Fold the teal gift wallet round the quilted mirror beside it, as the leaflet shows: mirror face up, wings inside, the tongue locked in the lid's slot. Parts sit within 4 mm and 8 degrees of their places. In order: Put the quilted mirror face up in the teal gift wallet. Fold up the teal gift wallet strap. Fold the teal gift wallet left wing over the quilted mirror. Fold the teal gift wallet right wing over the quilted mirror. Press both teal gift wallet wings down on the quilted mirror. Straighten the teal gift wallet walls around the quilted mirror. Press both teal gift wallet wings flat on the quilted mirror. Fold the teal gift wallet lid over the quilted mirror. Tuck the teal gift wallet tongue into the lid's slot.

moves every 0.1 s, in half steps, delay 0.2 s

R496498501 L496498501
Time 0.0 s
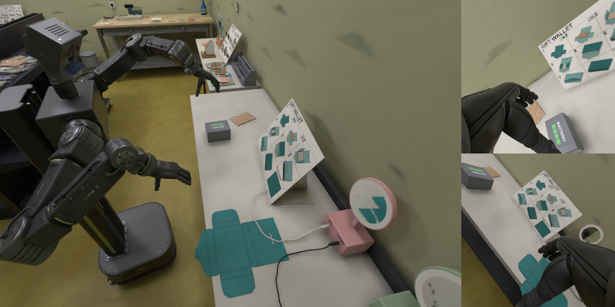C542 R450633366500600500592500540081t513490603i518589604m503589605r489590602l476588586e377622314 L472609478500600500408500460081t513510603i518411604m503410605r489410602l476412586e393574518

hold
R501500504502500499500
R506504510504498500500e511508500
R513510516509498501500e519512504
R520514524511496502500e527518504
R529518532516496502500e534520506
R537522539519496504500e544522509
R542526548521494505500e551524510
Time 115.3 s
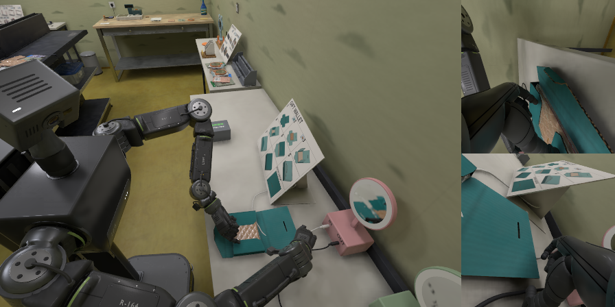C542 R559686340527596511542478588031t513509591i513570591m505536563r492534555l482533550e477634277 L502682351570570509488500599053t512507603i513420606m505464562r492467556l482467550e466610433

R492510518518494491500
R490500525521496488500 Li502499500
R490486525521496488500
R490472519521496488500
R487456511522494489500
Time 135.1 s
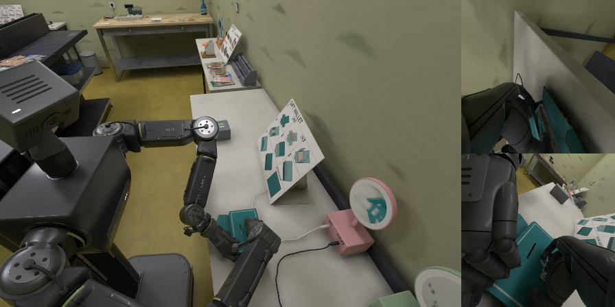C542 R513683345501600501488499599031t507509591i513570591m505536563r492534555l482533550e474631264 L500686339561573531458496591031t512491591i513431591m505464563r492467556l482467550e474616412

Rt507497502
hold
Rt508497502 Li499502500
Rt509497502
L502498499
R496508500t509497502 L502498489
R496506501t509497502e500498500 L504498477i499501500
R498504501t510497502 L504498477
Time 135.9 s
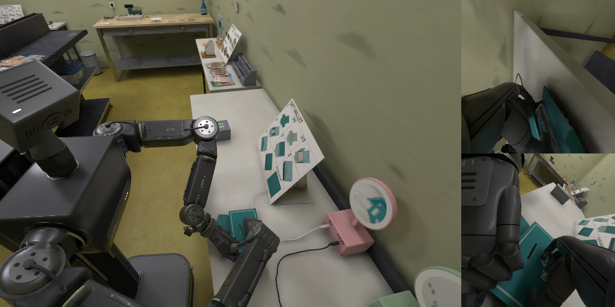C542 R512683345501600501487499599031t508509591i513570591m505536563r492534555l482533550e474630264 L501686338561573531458496591031t512491591i513432592m505464563r492467556l482467550e474616412

R500504500 Li499499500
R500504500t507498502 Li500498500
hold
Rt504498502
Rt503498502 Lt500500499
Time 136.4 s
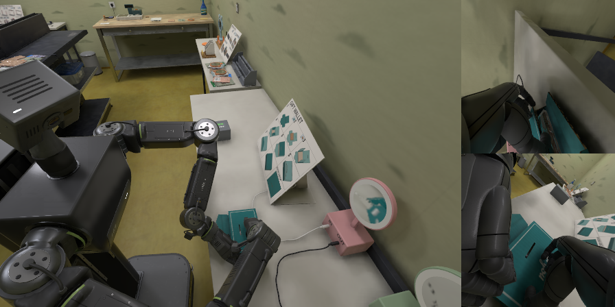C542 R513683346500600501487499599032t514508592i513570591m505536563r492534555l482533550e474629264 L501685335561573531458497591032t513491591i513431592m505464563r492467556l482467550e474617409

Rt502498502
hold
Rt501499501
Rt500499501 Lt499500500
hold
R497502499t500499501
R497500499t500499501
Rt499499501
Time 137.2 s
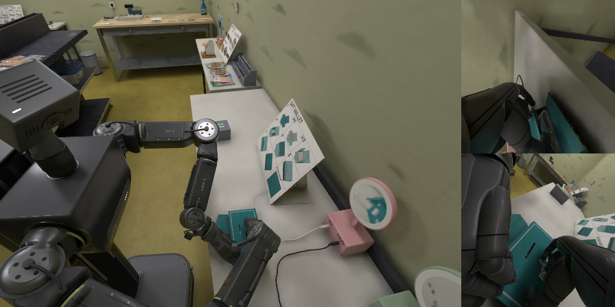C542 R513683346500600501488499599032t513509592i513570591m505536563r492534555l482533550e474629264 L501685335561573531458497591032t513491591i513431592m505464563r492467556l482467550e474617409

hold
hold
Rt499498500
hold
R498498501t499498500
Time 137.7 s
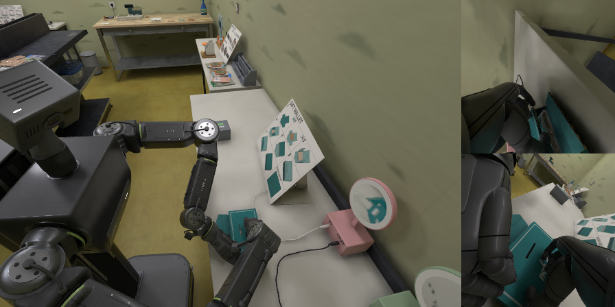C542 R513683345500600501488499599031t512509592i513570591m505536563r492534555l482533550e474629264 L501685335561573531458497591032t513491591i513431592m505464563r492467556l482467550e474617409

R496496501
R496494501
hold
Rt500500501
hold
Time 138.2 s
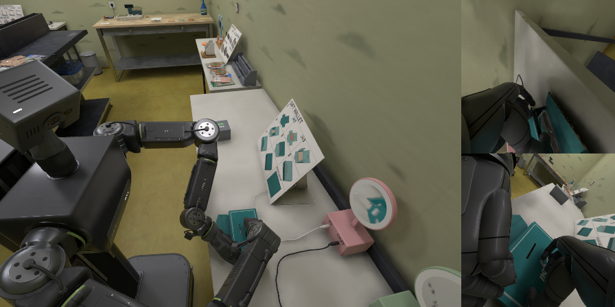C542 R513682346500600502488498599032t510508592i513570591m505536563r492534555l482533550e474629263 L501685335561573531458497591032t512491591i513431592m505464563r492467556l482467550e474617409

Rt500501500
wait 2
L478482500500506504500
Rt502500499 L457464500497514508500e498468522
R497502499 L438456507494520513500e494460534
R496506500 L429458517493522516500e491460549
R496508500t502500500 L424470531493522516500e483470562
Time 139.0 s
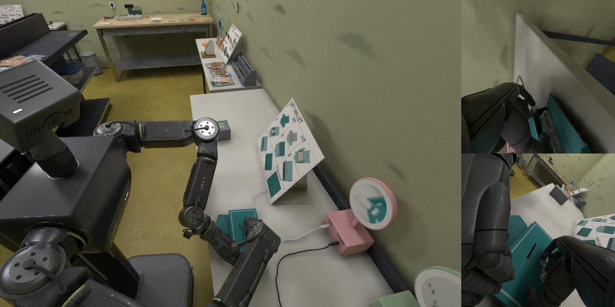C542 R513682346500600502488498599032t511509591i513570591m505536563r492534555l482533550e474629263 L498683335560575528462496592032t512491591i513431592m505464563r492467556l482467550e474613412

R497508499 L423482540493522516500e479480568
R497504499t502500500 L425498550493522516500e473490581
L436514555493522516500e469500585
L452534553491522516500e466508579
L469546546493522516500e465518571
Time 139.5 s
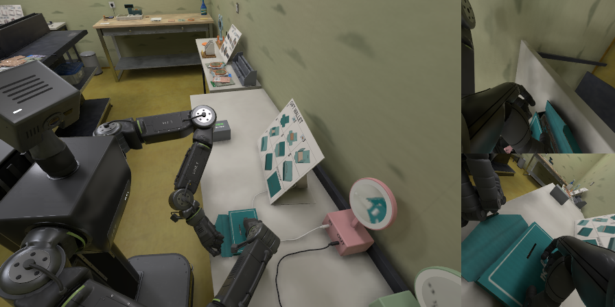C542 R512683345500600502488498599031t512509591i513570591m505536563r492534555l482533550e474630263 L485678340556581517475498597032t512491591i513431592m505464563r492467556l482467550e471610422

L482540531494516513500e475516551
Rt502499500
hold
L496504501
hold
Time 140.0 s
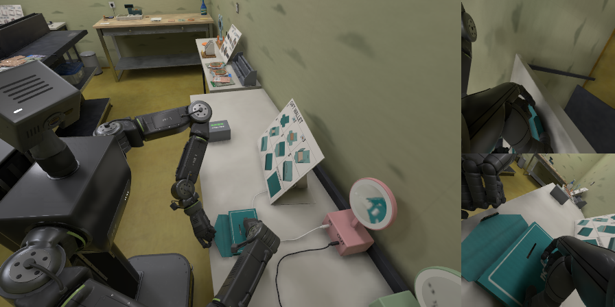C542 R512683345500600502488498599031t513509591i513570591m505536563r492534555l482533550e474629263 L479685348550586506488500599032t512491591i513430592m505464563r492467556l482467550e465612434

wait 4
L497498499
Rt502498501
hold
hold
L501506502
L504514505500502500500
L505520509
L508520510
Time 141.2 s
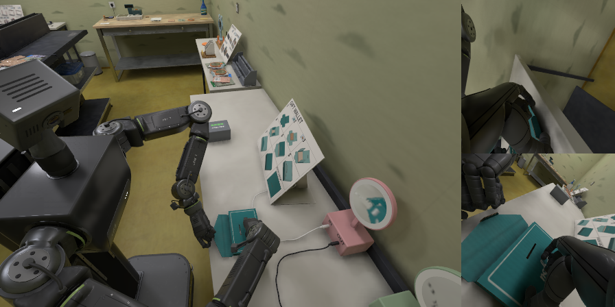C542 R512683345500600501488499599032t513509591i513570591m505536563r492534555l482533550e474629263 L478686348550587506488500599032t512491591i513430592m505464563r492467556l482467550e465613434

L514514508500502500500
L521506505
L520496503501500497500
L515488501500500496500
Rt501499500 L513476501501500491500
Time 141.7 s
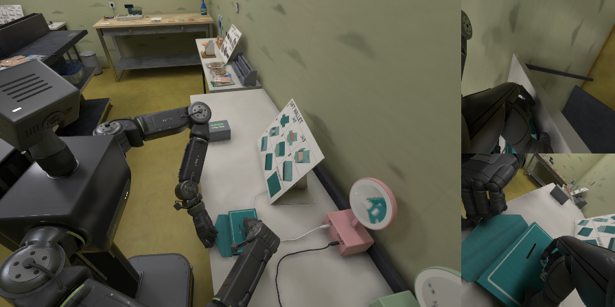C542 R512683345500600501488499599032t513509591i513570591m505536563r492534555l482533550e474629263 L481689349550587505489500599032t512491591i513430592m505464563r492467556l482467550e464614435

L517464500500500489500
L526454501502500489500
L535450501502500489500e500456496
L542452503501500487500
Rt502499500 L549456505501500487500
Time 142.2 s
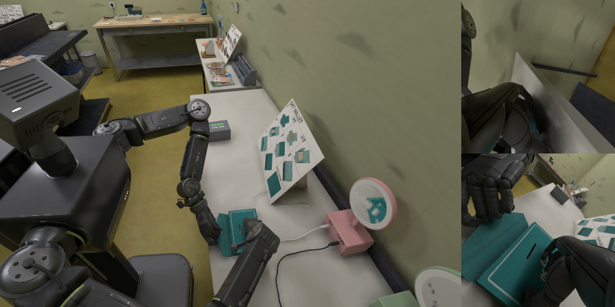C542 R512683345500600501488499599032t513509591i513570591m505536563r492534555l482533550e474629263 L485683350554584506489500599032t513491591i513431592m505464563r492467556l482467550e464609436

L558466505501500487500
L561478508501500487500
L557494508501500487500
L549506509501500487500i499499500
L533510507
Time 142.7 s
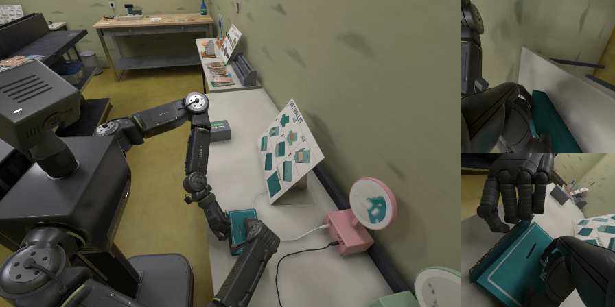C542 R512683345500600501488499599032t513509591i513570591m505536563r492534555l482533550e474630263 L496676351561579506489500599032t513491591i513430592m505464563r492467556l482467550e464604436

hold
hold
hold
hold
Rt501500500
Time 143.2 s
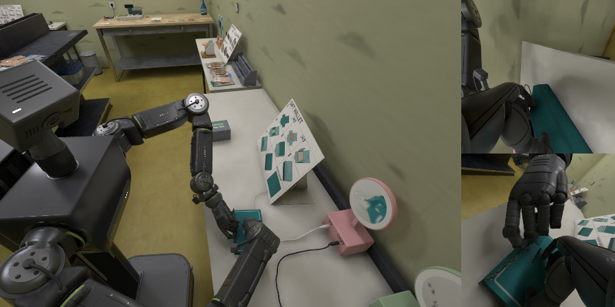C542 R512683345500600501488499599032t513508591i513570591m505536563r492534555l482533550e474630263 L501677352565575506489501599031t512491591i513431591m505464563r492467556l482467550e464606437

L500502500502500499500i499498502
R498504501496500500500 L501502504501508497500
R498504501491500499500 L502502506501516497500
L507504506501516497500
Rt501500500 L514504503i499498501
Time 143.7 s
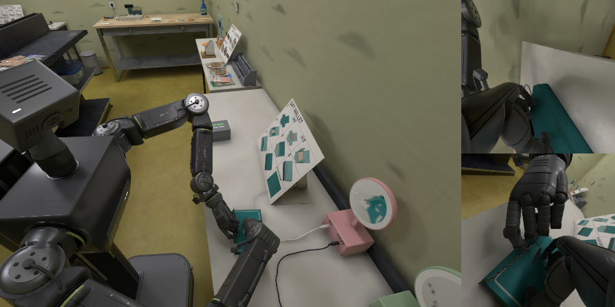C542 R512683345500600501488499599032t513508591i513570591m505536563r492534555l482533550e474630263 L501677352566575506490500600031t512491591i513431591m505464563r492467556l482467550e463606437

L520508501
R499502498t501501500i500501501 L522508500
L517510500
L515512501
L511512500i500500501
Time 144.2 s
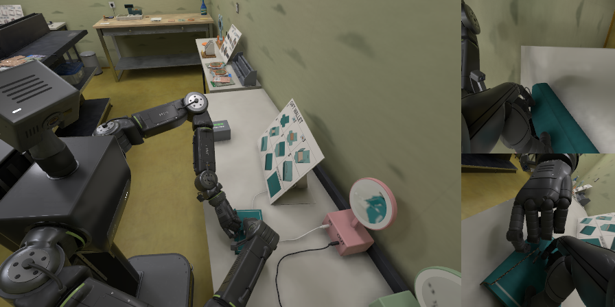C542 R512683345501600498488502599031t514509591i513569591m505536563r492534555l482533550e475629264 L504678352567574502497500600032t513491591i512429592m505464563r492467556l482467550e463606438

Rt499500500i500501502 L509512501500500500500
Le504502494
R498502501497500499500
Li500500501
Ri500502502
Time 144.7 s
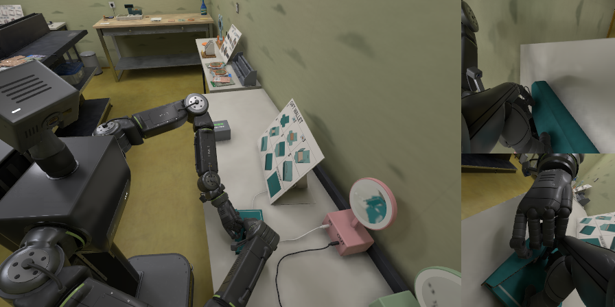C542 R513683345500600498488502599031t513509591i513569591m505536563r492534555l482533550e475629265 L505679352567574501498501600032t512491591i512429592m505464563r492467556l482467550e463606437

Li500501500
hold
hold
L503508501l500500501
Ri499503502
L502512499
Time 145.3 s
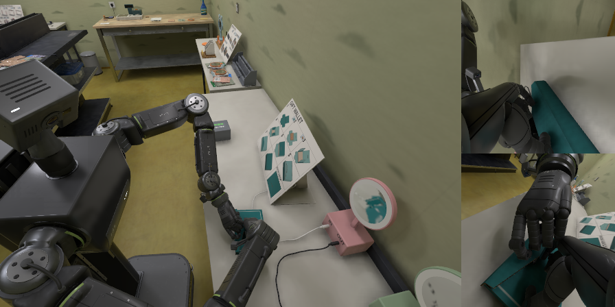C542 R513683345500600497488503599031t513509591i513569591m505536563r492534555l482533550e475628265 L506679352568574501498501600032t512491591i513429591m505464563r492467556l482467550e463607437

Lt501500500
L502512499i500502501
hold
hold
hold
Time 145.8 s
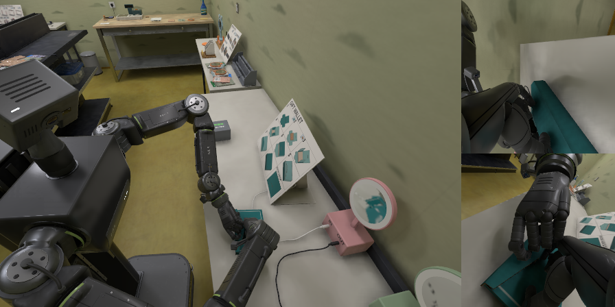C542 R513683345500600497488503599031t513509591i513569591m505536563r492534555l482533550e475628265 L506680352568574501498501600032t512491591i513430591m505464563r492467556l482467550e463607437

R497504499i500504502 Lt501500501
hold
hold
Ri499504501 Lt501501500l500500499
hold
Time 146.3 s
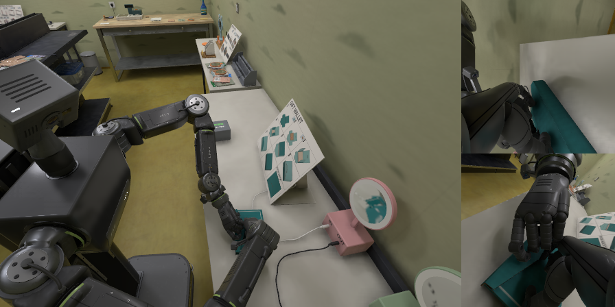C542 R513683345500600497488503599031t513509591i513569592m505536563r492534555l482533550e475628265 L506680352568574501498500600031t513491591i513430592m505464563r492467556l482467551e464607437

L499506503
L497508503
Li500499500
L497510503
L497508503
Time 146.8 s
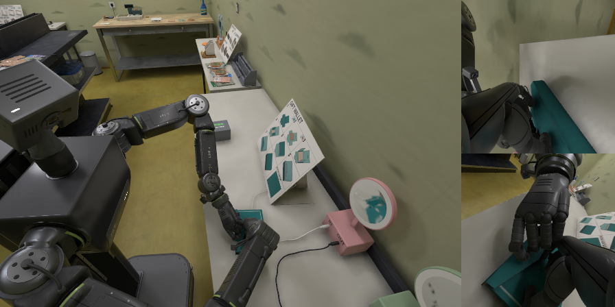C542 R513683345500600497488503599031t513509591i513570591m505536563r492534555l482533550e475628265 L506680352568574501498500600032t512491591i513431592m505464563r492467556l482467550e464607437

Ri499504502
hold
Lt502501500i500501500
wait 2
R498504501503500501500 Ll500500501
R498504501504498500500
R498504501506494500500 Lt502501500
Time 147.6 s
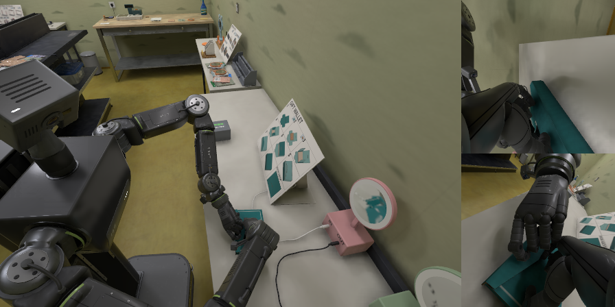C542 R513683345501600498488502599031t513509591i513570592m505536563r492534555l482533550e475628264 L506681353567574502498500600032t512491591i513430592m505464563r492467556l482467550e463608437

R496504501504488500500 Lt503501500
hold
Ri500503501 Ll501500499
hold
Ri500502501
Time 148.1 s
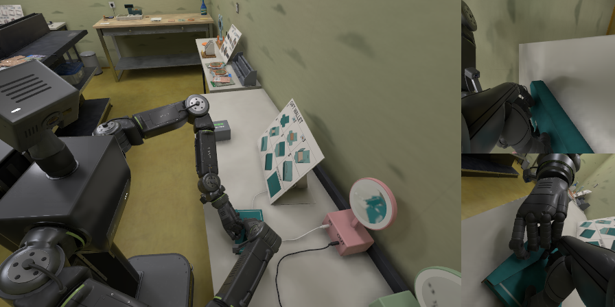C542 R513683345500600501483499599032t513509591i512571592m505536563r492534555l482533550e474630265 L506681353567574502498500600032t512491591i513430591m505464563r492467556l482467551e464608437

Rt499499500
hold
R496504500499498498500
R496504500499494498500
R496504500499492498500t499500500i500501500 Lt503500501l499500500
hold
R496504500500494500500 L498506501t504500501
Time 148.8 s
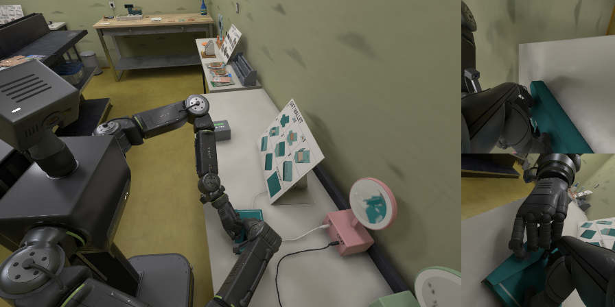C542 R513683345500600501482499598033t513508591i512571592m505536563r492534555l482533550e475630265 L506681353567574502498500600032t512491591i513430591m505464563r492467556l483467550e464607437

L498508501
L500508500
hold
L500508500
Ri501500500
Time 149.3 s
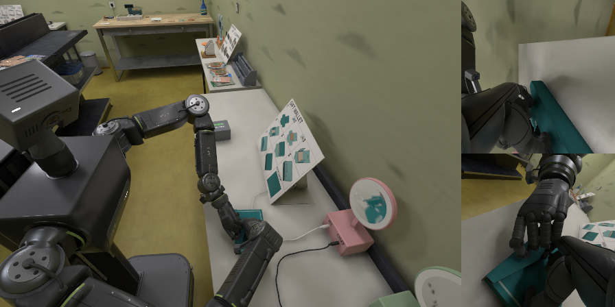C542 R512683345500600500480500598033t513509591i512571592m505536563r492534555l482533550e475630265 L505681353567574502498500600031t512491591i513430592m505464563r492467556l482467550e464608437

Lt503501500
Ri500499500 Ll500501499
Ri501499500 Lt504501500
hold
Rt500501500i501498500 Ll501500500
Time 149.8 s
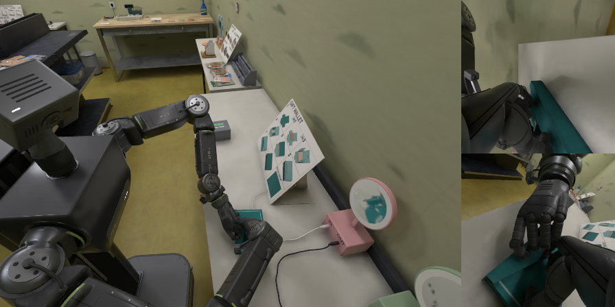C542 R512683345500600500480500598033t513509591i512571592m505536563r492534555l482533550e475630265 L506681353567574502498500600031t512491591i513431592m505464563r492467556l482467550e464608437

L500508500
R497504499500502500500 L500510500
R498504501500506500500 L502510499t504501500
R500504500500510500500 L502510499i500499500
R500504500502512499500i500499500 L503508501
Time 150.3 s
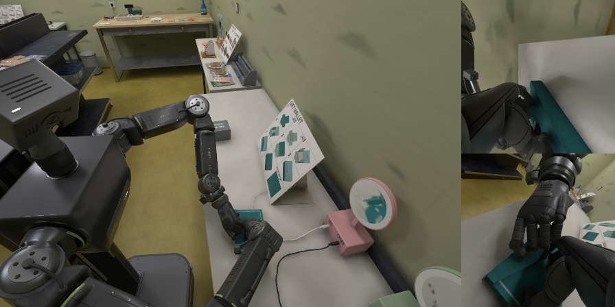C542 R512683345500600500480500598031t512509591i513570592m505536563r492534555l482533550e475630265 L506681353567574502498499600032t513491591i513431592m505464563r492467556l483467550e464608437

R500504500502512499500 L504510500
Ri499500500 Ll500500501
L504512500
R500504500 Ll499499501
R500504500500500500500t502499500i500501500
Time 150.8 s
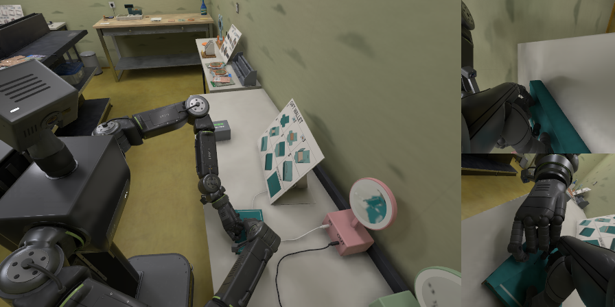C542 R513683345500600500487500599031t512509591i513569591m505536563r492534555l482533550e474630264 L506682353567574502498499600032t513491591i513430592m505464563r492467556l483468550e464608436

Rt502499501
hold
Rt502499501 Ll500500499
Li500501500
Lt505501501
hold
Rt503499500 L503504501
L503498501
L502488499
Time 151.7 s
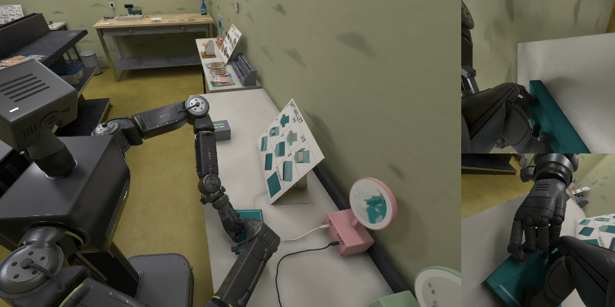C542 R513683345500600500487500599031t512509591i513570591m505536563r492534555l482533550e474630264 L506682353567574503497499600031t513491591i513430592m505464563r492467556l482467550e464608436

L497480499l501501500
L495478498t502502500
Lt498501500
Lt496500499l500500501
Rt501498500 Lt496499500
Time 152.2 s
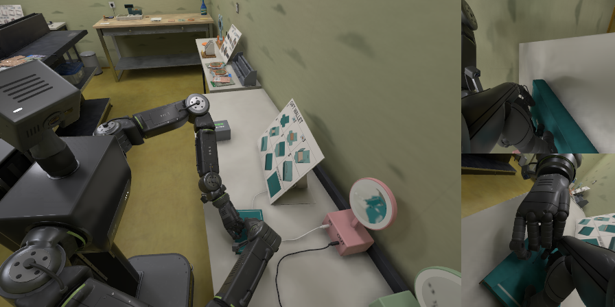C542 R513683345500600500487500599031t514509591i513570591m505536563r492534555l482533550e474630264 L506679353567574502498500600033t517492591i513431592m505464563r492467556l483467550e464606437

hold
Rt501498500
R495502498 L498498501l499500500
R497472493502506499500 L491470514498498505500
R499434486504514499500t500499501 L481436533496494512500
R504400471506520498500e493452455 L471416558494490517500e451404545
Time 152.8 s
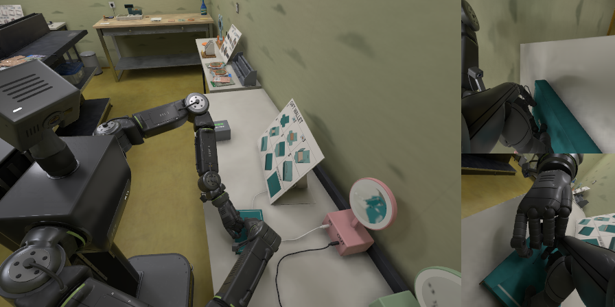C542 R513683345500600500487500599032t513509591i513570591m505536563r492534555l482533550e474629264 L506678353567574501498500600032t513491591i513431592m505464563r492467556l482467550e463605438

R504388455506524500500t499501500e487444445 L465414580493486520500
R505392436506524500500 L464426600493486522500
R506402421507526502500 L467438607493486522500e404422567
R506428431 L475456585494488517500e421448552
R502456454503512501500 L483474551496492512500e453474529
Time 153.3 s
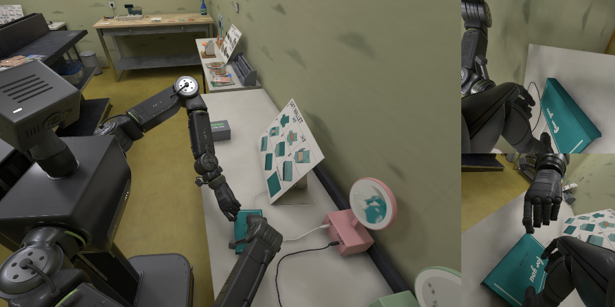C542 R514667339501600503499497600032t513508591i513570591m505536563r492534555l482533550e472622255 L501666364560580502492503600032t513491591i513431592m505464563r492467556l482467550e454591446

L492488523
hold
hold
hold
hold
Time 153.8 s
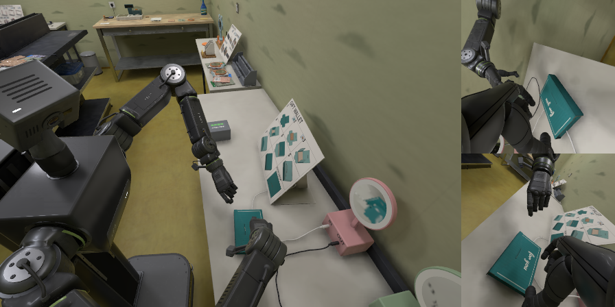C542 R515658331501600505508495600032t513508591i513570591m505536563r492534555l482533550e468618248 L498660375553585503487505599032t513491591i513431592m505464563r492467556l482467550e443585453

hold
hold
hold
hold
hold
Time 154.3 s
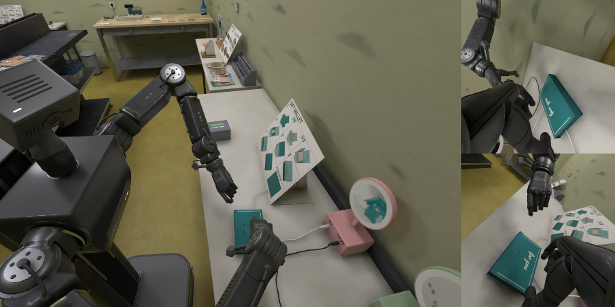C542 R515658331501600505508495600032t513508591i513570591m505536563r492534555l482533550e468617248 L498660375553585503486505599032t513491591i513431592m505464563r492467556l482467550e443584453

hold
hold
hold
hold
hold
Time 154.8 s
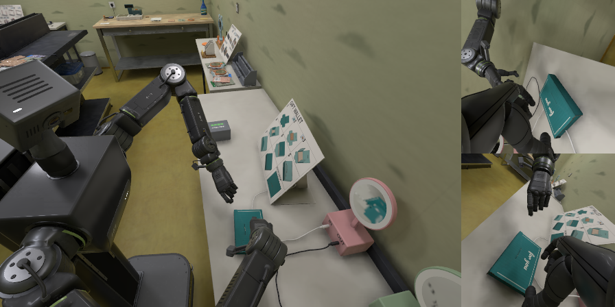C542 R515658331501600505508495600032t513508591i513570591m505536563r492534555l482533550e468617248 L498660375553585503486505599032t513491591i513431592m505464563r492467556l482467550e443584453

done
